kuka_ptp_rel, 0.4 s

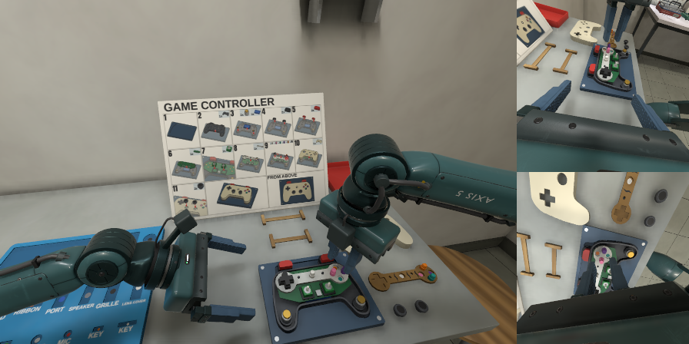R joints 80 45 -78 124 -93 98 -50, 364 -151 76, 0 0 -100, -80 -60 0, 25. L joints 44 57 -65 133 80 -36 -20, 337 29 63, 14 -85 -50, -99 -16 0, 110. Torso joints 252. Base. Head 0 36. Camera 117 0 447, 81 0 -58, 0 -100 0

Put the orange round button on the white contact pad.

R: PTP_REL {A1 -0.96, A2 8.14, A3 0.84, A4 -0.08, A5 0.06, A6 -1.17, A7 -23.76}
R: GRIP(21.7)
L: PTP_REL {A1 -0.01, A2 0.02, A3 0.00, A4 -0.02, A5 0.07, A6 0.02, A7 -0.07}
